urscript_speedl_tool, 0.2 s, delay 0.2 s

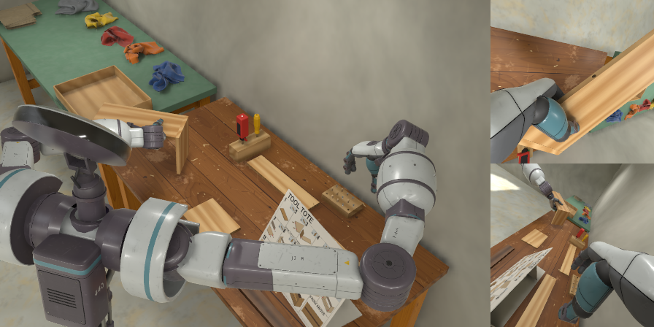R 353 1065 1141, 1 100 -1, -55 1 84, 88, tips 21 4 153, 30 112 155, 6 112 154. L -372 1231 1654, 14 2 99, 22 -98 -1, 8, tips 23 -44 153, 29 -73 155, 6 -71 153. Base. Camera 1500, -1 66 75, 100 1 0

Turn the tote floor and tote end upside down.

speedl(in_tool([0.000, 0.000, 0.000, 0.00, 0.00, 0.00]), a=5) # right
rq_move(65) # right
set_thumb([0.000, 0.000, 0.000]) # right
set_index([0.000, 0.000, 0.000]) # right
set_middle([0.000, 0.000, 0.000]) # right
speedl(in_tool([-0.012, -0.042, 0.001, 0.00, 0.00, 0.00]), a=5) # left
rq_move(255) # left
set_thumb([-0.013, 0.004, 0.000]) # left
set_index([0.000, 0.000, 0.000]) # left
set_middle([0.000, 0.000, 0.000]) # left
set_base([0.000, 0.000, 0.00])
